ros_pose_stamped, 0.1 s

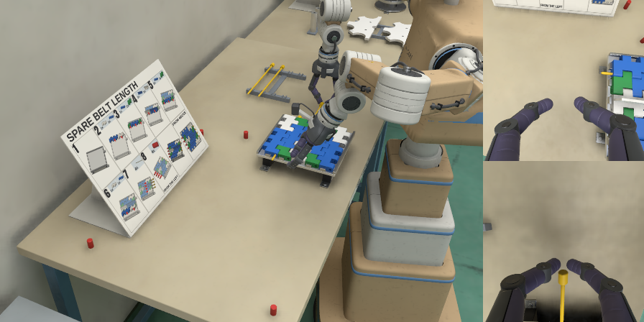R 304 -135 922, 0 0 -100, -95 30 0, 7, tips 0 -12 146, 0 12 146. L 387 289 1003, 49 -7 -87, -13 -99 0, 28, tips 0 22 146, 0 -22 146. Base. Camera 384 1375 1830, 10 -78 -61, -99 -12 0
right_pose: {position: {x: 0.3037, y: -0.1347, z: 0.9217}, orientation: {x: 0.591, y: -0.807, z: 0.000, w: 0.003}}
right_gripper: {position: 0.0071}
right_thumb: {thumb_x: 0.0000, thumb_y: -0.0118, thumb_z: 0.1458}
right_index: {index_x: 0.0000, index_y: 0.0118, index_z: 0.1465}
left_pose: {position: {x: 0.3870, y: 0.2895, z: 1.0034}, orientation: {x: 0.964, y: -0.065, z: 0.257, w: 0.018}}
left_gripper: {position: 0.0275}
left_thumb: {thumb_x: 0.0000, thumb_y: 0.0224, thumb_z: 0.1462}
left_index: {index_x: 0.0000, index_y: -0.0218, index_z: 0.1462}
base: {forward: 0.0000, left: 0.0000, turn_left: 0.000}

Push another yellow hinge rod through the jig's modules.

right_pose: {position: {x: 0.3053, y: -0.1286, z: 0.9226}, orientation: {x: 0.591, y: -0.807, z: 0.000, w: 0.002}}
right_gripper: {position: 0.0000}
right_thumb: {thumb_x: 0.0000, thumb_y: -0.0078, thumb_z: 0.1458}
right_index: {index_x: 0.0000, index_y: 0.0068, index_z: 0.1465}
left_pose: {position: {x: 0.3870, y: 0.2895, z: 1.0033}, orientation: {x: 0.964, y: -0.065, z: 0.257, w: 0.018}}
left_gripper: {position: 0.0277}
left_thumb: {thumb_x: 0.0000, thumb_y: 0.0227, thumb_z: 0.1457}
left_index: {index_x: 0.0000, index_y: -0.0221, index_z: 0.1463}
